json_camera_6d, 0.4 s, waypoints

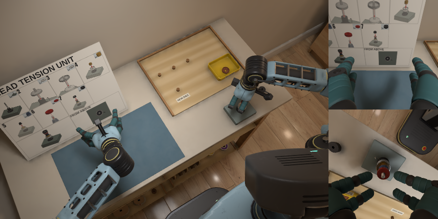R 284 -31 1100, 0 42 91, -49 79 -36, 34, tips 19 -25 109, 19 25 110, -19 25 110, -19 -25 110. L -217 53 979, -42 -41 81, 86 -46 21, 112, tips 19 66 131, 19 -66 131, -19 -66 131, -19 66 131. Base. Camera 1062, 0 -42 -91
{"right": {"position": [0.284, -0.031, 1.100], "rotation": [0.872, 0.444, -0.206, -0.489, 0.793, -0.363], "gripper": 0.034, "thumb": [0.019, -0.025, 0.109], "index": [0.019, 0.025, 0.110], "middle": [-0.019, 0.025, 0.110], "ring": [-0.019, -0.025, 0.110]}, "left": {"position": [-0.217, 0.053, 0.979], "rotation": [-0.287, -0.788, -0.544, 0.862, -0.460, 0.212], "gripper": 0.112, "thumb": [0.019, 0.066, 0.131], "index": [0.019, -0.066, 0.131], "middle": [-0.019, -0.066, 0.131], "ring": [-0.019, 0.066, 0.131]}, "base": [0.000, 0.000, 0.000]}

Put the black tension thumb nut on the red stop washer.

{"right": {"position": [0.292, -0.049, 1.079], "rotation": [0.872, 0.444, -0.205, -0.489, 0.793, -0.363], "gripper": 0.034, "thumb": [0.019, -0.025, 0.110], "index": [0.019, 0.025, 0.110], "middle": [-0.019, 0.025, 0.110], "ring": [-0.019, -0.025, 0.110]}, "left": {"position": [-0.217, 0.053, 0.979], "rotation": [-0.287, -0.788, -0.544, 0.862, -0.460, 0.212], "gripper": 0.112, "thumb": [0.019, 0.066, 0.131], "index": [0.019, -0.066, 0.131], "middle": [-0.019, -0.066, 0.131], "ring": [-0.019, 0.066, 0.131]}, "base": [0.000, 0.000, 0.000]}
